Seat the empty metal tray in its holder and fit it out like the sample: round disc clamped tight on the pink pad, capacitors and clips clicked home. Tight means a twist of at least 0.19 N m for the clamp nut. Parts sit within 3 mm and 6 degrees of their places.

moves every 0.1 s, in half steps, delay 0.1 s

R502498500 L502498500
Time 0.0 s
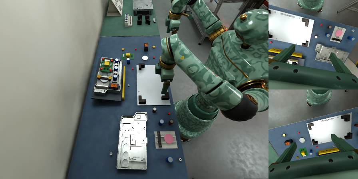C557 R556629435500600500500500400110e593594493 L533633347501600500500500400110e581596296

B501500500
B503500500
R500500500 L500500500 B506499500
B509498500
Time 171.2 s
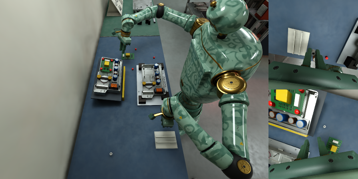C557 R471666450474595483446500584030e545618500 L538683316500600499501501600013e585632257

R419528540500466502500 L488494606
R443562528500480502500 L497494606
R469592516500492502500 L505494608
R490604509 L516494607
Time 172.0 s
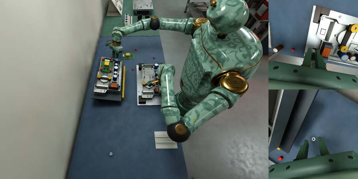C557 R455695458478595477430501571030e537633485 L539681362500600499500501600013e544637288

R502510500 L488492606e453498604
L485494607e463502604
L482494605e473500603
L480494604e483500599
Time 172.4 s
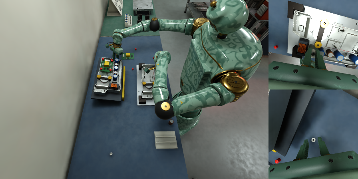C557 R455698457478595477430501571030e537635485 L537680383500600499500501600013e532635312

L480498595
R502500500 L485516567
L492530535
L495524512
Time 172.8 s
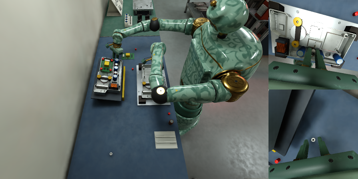C557 R455698458478595477430501571030e537635485 L534681402500600499500501600013e530635331

hold
hold
hold
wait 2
R502498500
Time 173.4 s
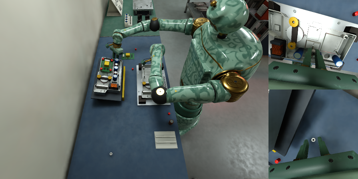C557 R455698457478595478430501571030e537635485 L533684404500600500500500600013e530638332

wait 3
L502502500
L502506500
L502508500
L502510500
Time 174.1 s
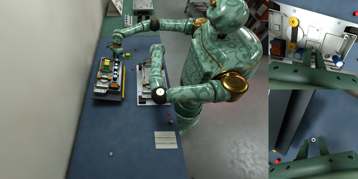C557 R455698457478595478430501571030e537635485 L533685404500600500500500600013e531639332

L502510500
L500510500
L500510498
L502510500
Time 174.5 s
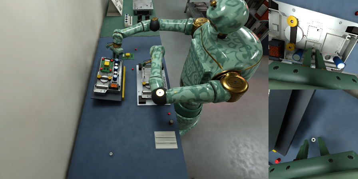C557 R455698457478595478430501571030e537635485 L533687404500600500500500600013e531641332

L502510500
L500510500
L500510500
L500512500
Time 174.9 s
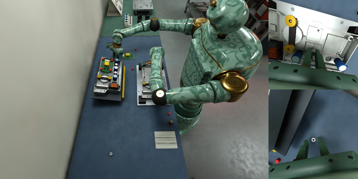C557 R455698457478595478430501571030e537635485 L533690404500600500500500600013e531643332

L502512500
L502510500
L500510500
L500508500
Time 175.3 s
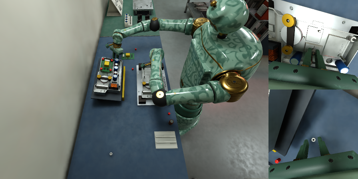C557 R455698457478595478430501571030e537635485 L533692404500600500500500600013e532645332

L501506498
L501504498
hold
hold
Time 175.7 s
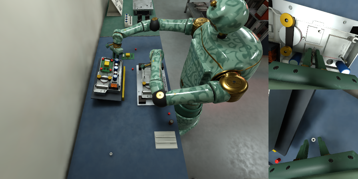C557 R455698458478595478430501571030e537635485 L533694404500600500500500600013e532646332

R500514498 L500502500
R499528496500500502500
R499530496
R501524498500500500494
R502516500
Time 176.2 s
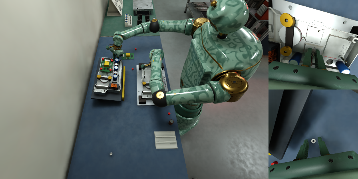C557 R455703457477595478430500571030e537638484 L533694404500600500500500600013e532646332

R500510500
hold
hold
R500498500500500500476 L500502500500502500514
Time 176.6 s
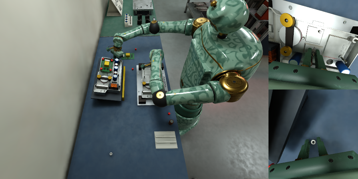C557 R455705457478595478430500571024e537639482 L533694404500600500500500600013e532646332

L500502500500502500508
L502502500500500500500
hold
R502494501 L502494500
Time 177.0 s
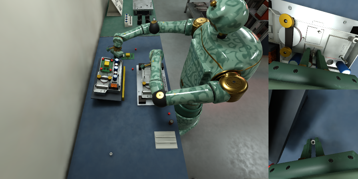C557 R455705457478595478430500571013e537639482 L533694404500600500500500600021e532646332

R502476501 L501474498e496486501
R502454500 L502452493e491468496
R505430497 L509438471500498498503e490452474
R513414495 L517438442501494494505
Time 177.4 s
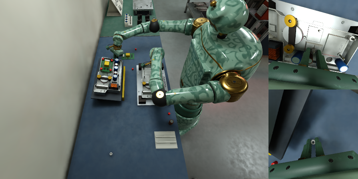C557 R455700457477595478430500571013e537636484 L533689403500600500500500600021e531643331

R539420484500496500500 L523460418500492490500
R570442473500492498500 L530484402499492488500
R589466466500490498500 L530496396499490488500
R598484462500490498500 L530498396501490487505e534506393
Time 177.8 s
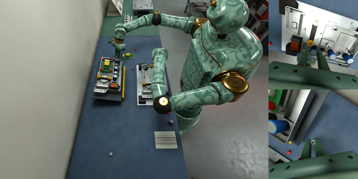C557 R463684454477595478428499569013e541628495 L538680387505600501495500600026e532635315

R602492461497490497500 L530500396501492485500e545508395
R602492461497490497500 L528502394499492486503e553502397
R602492461500490498500 L526500393499490488500e564498398
R602492463500490498500 L526500393501490487500
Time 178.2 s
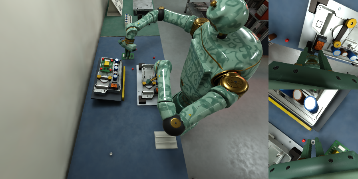C557 R484681446479595476423499564013e550626506 L543680364514599502488499599034e541636291

R602490463499490496500 L524500393501490487500
R602492461499488496500 L524500395499492488505
R600492462500488498500 L530500396499492488500
R600492462500490498500 L535502397501492487500
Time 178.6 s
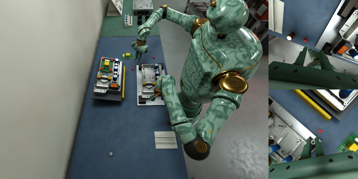C557 R506679438481595475419499558013e556625512 L549680341522597505481499598039e560635271

R600492462500490498500 L535520407502492489500
R592498465500490498500 L533540422500492490500
R564514476500492498500e498502499 L521548452
R536530485 L507546480500500498503
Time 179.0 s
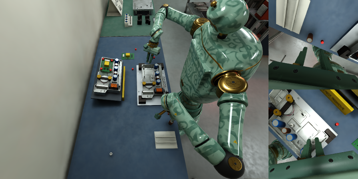C557 R527678430483595474415499552013e558625513 L556684322530595508475499597039e582632258

R515524494 L501530494
hold
hold
hold
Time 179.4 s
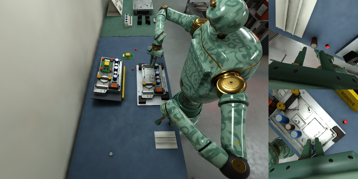C557 R531682428484595473414500551013e557627513 L557691319531595508475500597042e584633257

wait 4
L502498501
hold
hold
L500500500
R500502500
R500506500
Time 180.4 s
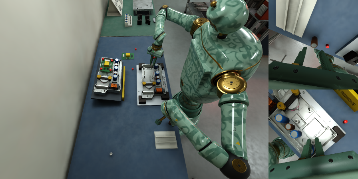C557 R532682428484595473414500551013e557627513 L557690319531595508475500597042e584633257

R500508502
R500510502
R502510500
R502510500
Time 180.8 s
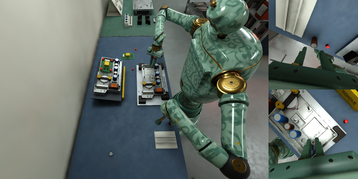C557 R531684428484595473414500551013e557628513 L557691319531595508475500597042e584633257

R500510500
R500510500
R502510500
R500510500
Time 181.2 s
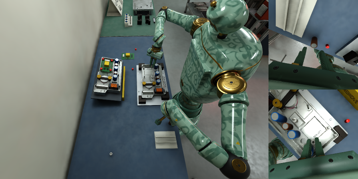C557 R531687428484595473414500551013e557629513 L557691319531595508475500597042e584633257

R500512500
R502512500
R502510500
R500510502
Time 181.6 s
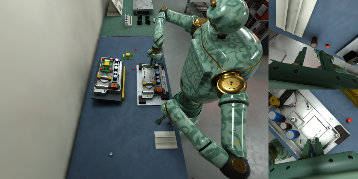C557 R532689428484595473414500551013e557630512 L557690319531595508475500597042e584633257

R500510502
R500510500
R500508500
hold
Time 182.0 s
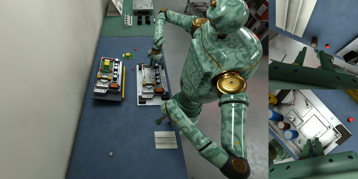C557 R531692428484595473414500551013e557632512 L557690319531595508475500597042e584633257

hold
L500520502
L502540501
L502544500
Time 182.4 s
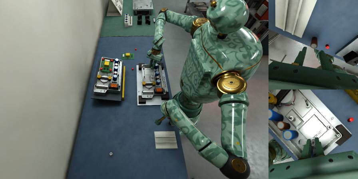C557 R531692428484595473414500551013e557632512 L557692319531595508475500597042e584634258

L500534500498500500493
L500522500
R500502500500500500515 L500510500500500502478
R500502500500500500508
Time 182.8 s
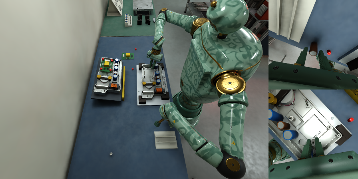C557 R531692428484595473414500551013e557632512 L557700319531595507475501597035e584637258

hold
hold
R502496500 L500498500
R500474502 L500480500
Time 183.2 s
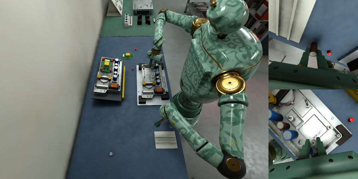C557 R531692428484595473414500551021e557632512 L557700319530595508475500597023e584637258

R493452506500502500503 L500454500
R478440522503512497500 L500426502
R461440542507522494506 L501410504
R441462564508534492500 L496406519500496498500
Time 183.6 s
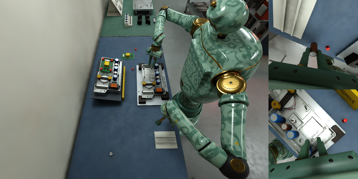C557 R529683430483595474416500554024e558627513 L557691319530595508475500597023e584634257

R428486577510544491505 L489414542500492498500
R423498582512546491500 L480444571500486498500
R423502582510546489504 L475476592501480498500
R425502582510546489500 L480494606502476500500
